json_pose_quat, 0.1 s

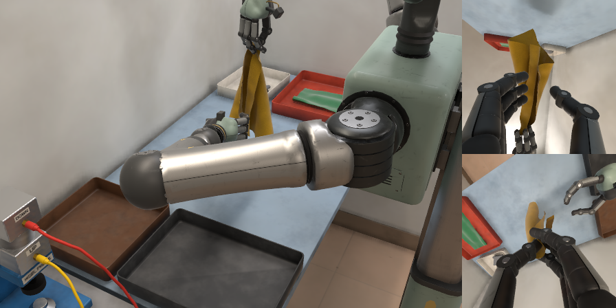R 491 -233 426, 0 0 -100, 36 93 0, 0, tips 0 -4 145, 23 -5 144, 0 11 150, -23 -1 144. L 502 -107 241, 20 -94 -29, 98 21 0, 36, tips 0 28 145, 23 -26 147, 0 -26 147, -23 -26 147. Base. Camera -63 920 933, 40 -72 -56, -88 -48 0
{"right": {"position": [0.491, -0.233, 0.426], "rotation": [0.000, -0.183, -0.983, 0.001], "gripper": 0.000, "thumb": [0.000, -0.004, 0.145], "index": [0.023, -0.005, 0.144], "middle": [0.000, 0.011, 0.150], "ring": [-0.023, -0.001, 0.144]}, "left": {"position": [0.502, -0.107, 0.241], "rotation": [0.463, 0.504, 0.625, -0.375], "gripper": 0.036, "thumb": [0.000, 0.028, 0.145], "index": [0.023, -0.026, 0.147], "middle": [0.000, -0.026, 0.147], "ring": [-0.023, -0.026, 0.147]}, "base": [0.000, 0.000, 0.000]}

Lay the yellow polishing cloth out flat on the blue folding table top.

{"right": {"rotation": [-0.001, -0.151, -0.989, 0.000], "thumb": [0.000, 0.007, 0.139], "index": [0.023, -0.006, 0.144], "middle": [0.000, -0.005, 0.144], "ring": [-0.023, -0.002, 0.144]}, "left": {"position": [0.504, -0.108, 0.245], "rotation": [0.455, 0.514, 0.623, -0.375], "index": [0.023, -0.026, 0.146], "ring": [-0.023, -0.026, 0.146]}}
